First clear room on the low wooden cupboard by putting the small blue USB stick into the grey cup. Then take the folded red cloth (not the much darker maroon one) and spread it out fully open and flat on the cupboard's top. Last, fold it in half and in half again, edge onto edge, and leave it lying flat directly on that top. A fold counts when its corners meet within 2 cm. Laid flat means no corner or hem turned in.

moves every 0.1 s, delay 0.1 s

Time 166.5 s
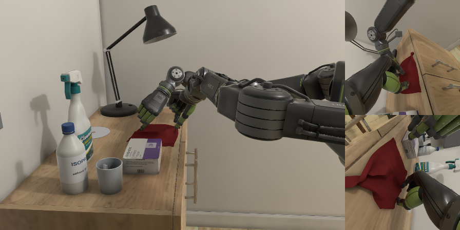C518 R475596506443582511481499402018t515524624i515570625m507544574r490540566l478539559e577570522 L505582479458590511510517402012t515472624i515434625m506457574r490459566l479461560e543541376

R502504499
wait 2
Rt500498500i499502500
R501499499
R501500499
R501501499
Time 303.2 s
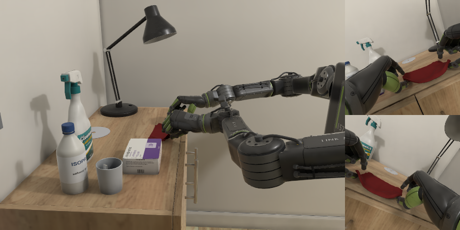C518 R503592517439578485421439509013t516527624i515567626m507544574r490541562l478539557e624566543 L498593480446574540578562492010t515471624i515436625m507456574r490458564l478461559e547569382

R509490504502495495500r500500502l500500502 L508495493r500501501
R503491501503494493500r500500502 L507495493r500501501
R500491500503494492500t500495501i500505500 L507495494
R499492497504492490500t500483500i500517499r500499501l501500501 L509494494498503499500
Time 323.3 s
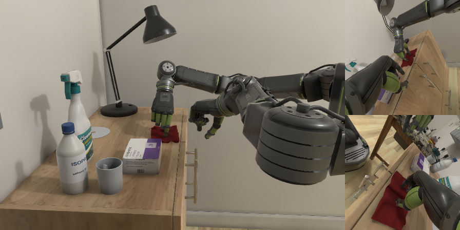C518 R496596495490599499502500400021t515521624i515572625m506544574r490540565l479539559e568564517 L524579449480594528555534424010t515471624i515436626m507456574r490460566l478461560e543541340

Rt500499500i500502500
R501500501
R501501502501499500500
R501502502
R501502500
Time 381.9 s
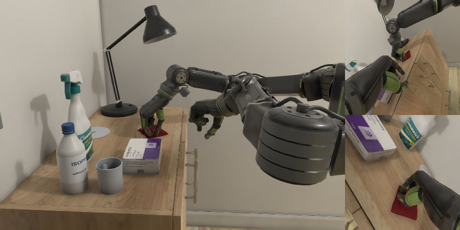C518 R484597493502600510407505463000t516538623i516555623m507544570r490540562l479540556e575564523 L524579449480594528555534424010t515471624i515436626m507456574r490460566l478461560e543541340

Rm500500499r500501500l500501500
Rt499498500i499503501m500500501r500501501l500500501
R500498499t499498501m500500502r500500502 Lt500506501i500494500
R500490499t499488503i498513503m500500502r500500502l500500502 L502498496t500518501i500482500
R501481500t500471503i498529503m499499503r500500502l500500502 L502498493500499500500t500529500i499471500
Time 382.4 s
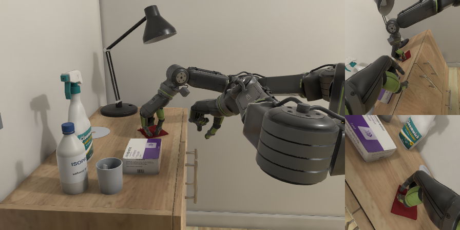C518 R484597493502600510407505463001t515535624i516558624m507544569r490541561l478540555e575564523 L524579449480594528555534424012t515472624i515434626m507456574r490460566l478461560e543541340

R506473501499501502500t500458499i498542499m499499504r500499503 L502497491500498500500t500531499i500469499
R512471502498503504500t501467497i500532497r500499503l500500502 L503496490500497500500t500522499
R519476505497506507500t500480496i501519496m500501502r500500502 L504496488500497500500t500514498i501488498
R524482507495509510500 L504496487500497500500
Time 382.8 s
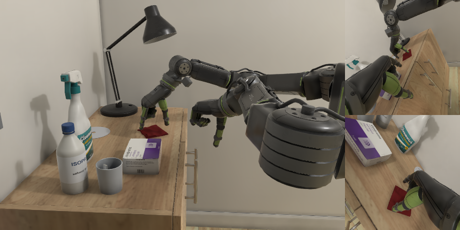C518 R486587493499600508406502465060t515496625i514599626m506543573r490540565l478540558e576561525 L525578445479594527557534425064t515506624i515399625m507456574r490460566l478461560e543540337

R528485507494510512500 L504496485500496500500
R531485506494510512500l501499501 L505495483500496500500
R537486506495509512500e548493524 L504495482500496500500
R541487506496508512500 L504495483500496500500
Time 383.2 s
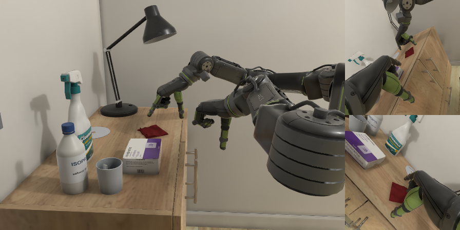C518 R497580497482598502404483480071t515488623i515606624m506544574r490540566l478540559e592561536 L526576439478594526561534429071t515512623i515396624m507456574r490460566l478461560e545540332

R544487506496507511500 L504496484499496500500
R546489505497507511500 L504496486500497500500
R544490504498506510500 L504496488500497500500
R540490503498505509500 L503497489
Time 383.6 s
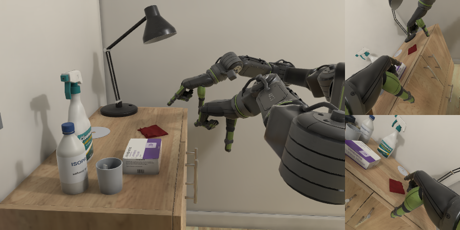C518 R515575500465593500407465492072t515488623i515606624m506544574r490540566l479539560e617554545 L528575433476594525565534432071t515512623i515396624m507456574r490460566l478461560e547539327

R532492503498505508500 L502497490500498500500
R524495502498504505500 L502498492500498500500
R513497501
R504498500499500501500
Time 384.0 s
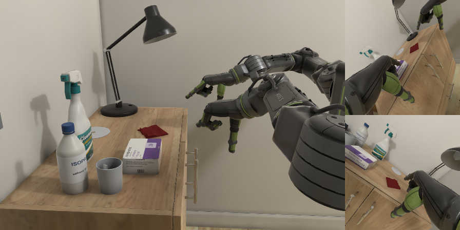C518 R529572501453588500412453499072t515488623i515606624m506544574r490540566l479539560e637542545 L529574428475594524567534434071t515512623i515396624m507456574r490460566l478461560e548539324

L500500499
hold
hold
hold
R499499499
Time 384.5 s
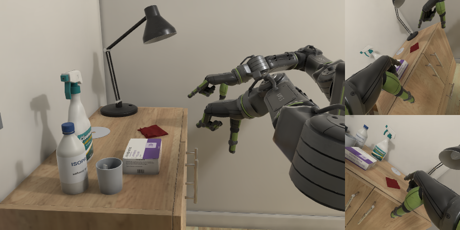C518 R530571501453588499412453500072t515488623i515606624m506544574r490540566l479539560e638540545 L529574428475594524567534435071t515512623i515396624m507456574r490460566l478461560e548539324

hold
hold
hold
hold
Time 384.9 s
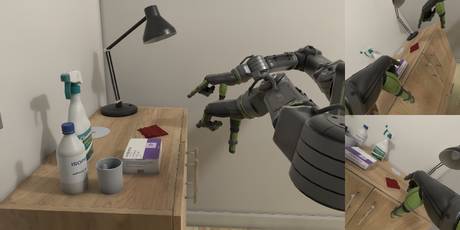C518 R530571501453588499412453500072t515488623i515606624m506544574r490540566l479539560e638541545 L529574428475594524567534435071t515512623i515396624m507456574r490460566l478461560e548539324

hold
hold
hold
hold
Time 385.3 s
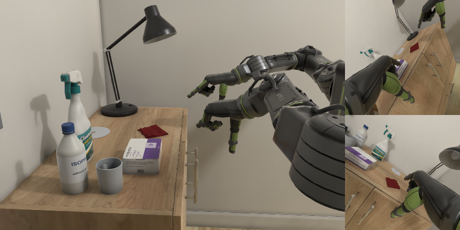C518 R530571501453588499412453500072t515488623i515606624m506544574r490540566l479539560e638541545 L529574428475594524567534435071t515512623i515396624m507456574r490460566l478461560e548539324

hold
hold
hold
hold
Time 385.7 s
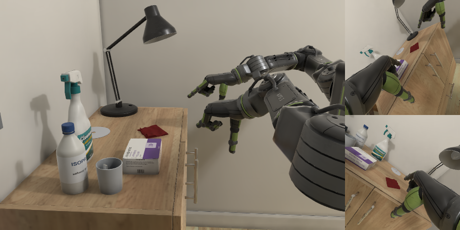C518 R530571501453588499412453500072t515488623i515606624m506544574r490540566l479539560e638541545 L529574428475594524567534435071t515512623i515396624m507456574r490460566l478461560e548539324

done
